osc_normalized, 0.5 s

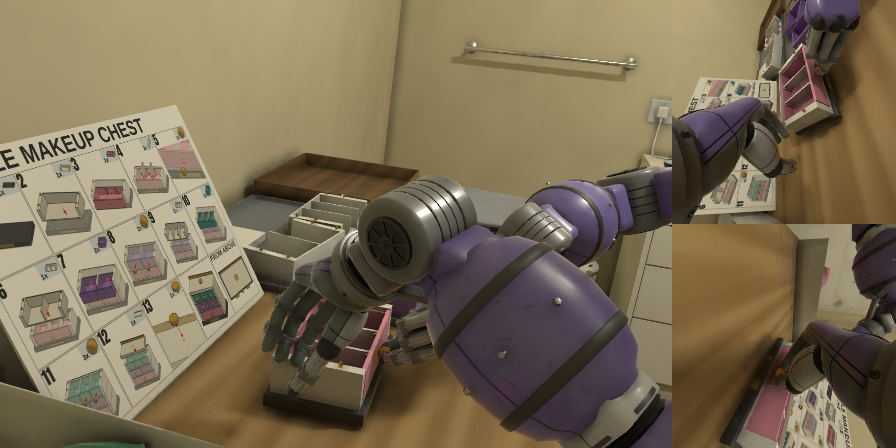R 604 39 46, 81 10 -57, -12 99 0, 2, tips 16 35 124, 16 59 126, 6 45 62, -10 43 56. L 671 185 87, 39 18 -90, -42 91 0, 36, tips 15 -21 124, 21 -73 125, 4 -72 125, -13 -72 121. Base. Camera 500 728 426, 24 -92 -32, -95 -28 9

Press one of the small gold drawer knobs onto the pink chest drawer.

[0.040, 0.006, -0.003, 0.000, 0.000, 0.000, 0.99, 0.001, 0.046, -0.027, 0.010, -0.045, -0.028, 0.000, 0.000, 0.000, 0.000, 0.000, 0.000, 0.000, 0.000, 0.000, 0.000, 0.000, 0.000, 0.24, 0.000, 0.000, 0.000, 0.000, 0.000, 0.000, 0.000, 0.000, 0.000, 0.000, 0.000, 0.000, 0.000, 0.000, 0.000]
